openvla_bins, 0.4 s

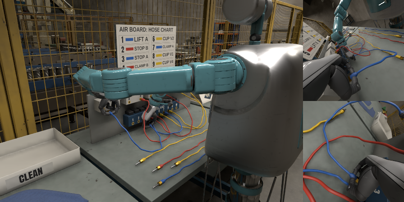R -7 146 1222, 13 79 60, -81 43 -39, 1, tips 18 36 106, 19 58 107, 7 44 63. L -192 68 1000, -1 95 32, -72 21 -66, 1, tips 18 -35 106, 20 -58 107, 6 -45 63. Base. Camera 541, 0 -95 -30

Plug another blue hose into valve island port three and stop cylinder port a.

125 125 130 130 133 131 0 128 128 128 128 128 128 128 128 128 126 127 130 128 125 127 0 128 128 128 128 128 128 128 128 128 128 128 128
